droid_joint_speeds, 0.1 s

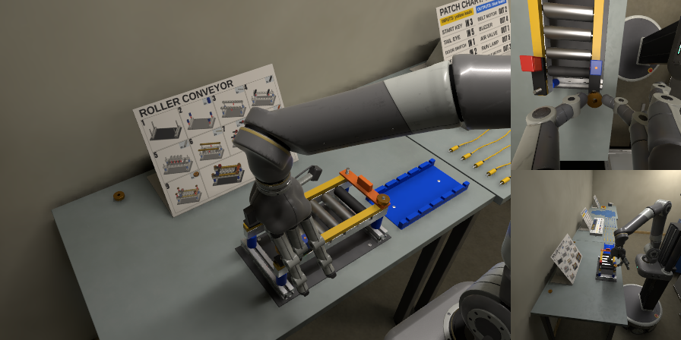R joints -4 3 34 116 -30 80 -164, 388 219 974, -3 -13 -99, -100 -4 3, 24, tips 0 -27 176, 30 103 173, 0 20 178, -30 99 175. Torso joints 630. Base. Camera -20 523 1635, 64 -38 -67, -52 -85 -1

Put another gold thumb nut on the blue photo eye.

[-0.01, 0.02, 0.00, 0.01, 0.00, -0.03, 0.03, 0.94, 0.000, 0.000, 0.000, 0.000, 0.000, 0.000, 0.000, 0.000, 0.000, 0.000, 0.000, 0.000, 0.000, 0.000, 0.000, 0.00]
